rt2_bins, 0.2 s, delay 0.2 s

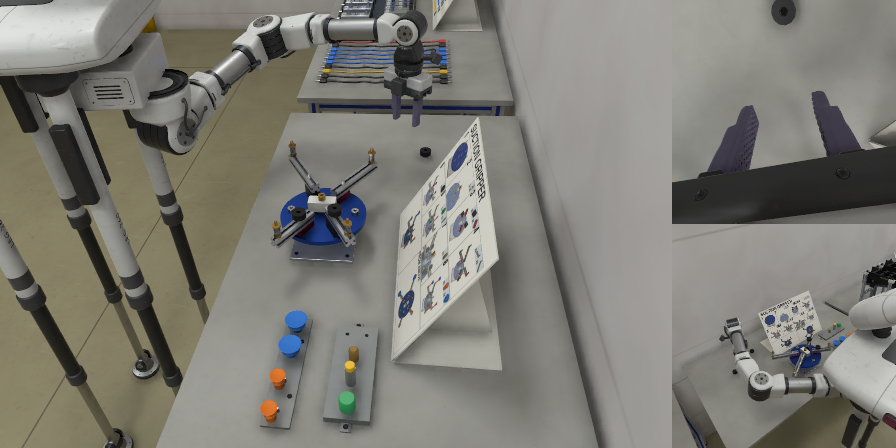R 775 174 143, -1 0 -100, 74 -67 -1, 50. Base. Camera 661 -1060 820, -5 77 -63, 100 2 -5

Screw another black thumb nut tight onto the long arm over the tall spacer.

0 141 138 106 128 127 139 140 128 128 128
